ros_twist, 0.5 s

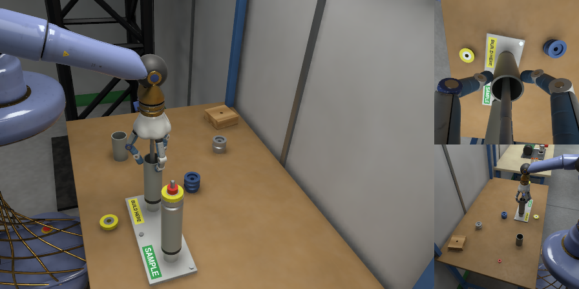R 408 -361 186, 0 0 -100, 93 -37 0, 48, tips 0 -32 147, 28 16 147, -27 16 147. Base. Camera 212 -1103 791, 37 72 -58, 91 -40 9

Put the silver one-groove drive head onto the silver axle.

twist: {linear: {x: 0.009, y: 0.007, z: 0.170}, angular: {x: 0.00, y: 0.00, z: 0.00}}
gripper: {position: 0.068}
thumb: {thumb_x: 0.000, thumb_y: -0.023, thumb_z: 0.001}
index: {index_x: 0.018, index_y: 0.010, index_z: 0.000}
middle: {middle_x: -0.020, middle_y: 0.012, middle_z: 0.001}
cmd_vel: {linear: {x: 0.000, y: 0.000}, angular: {z: 0.000}}
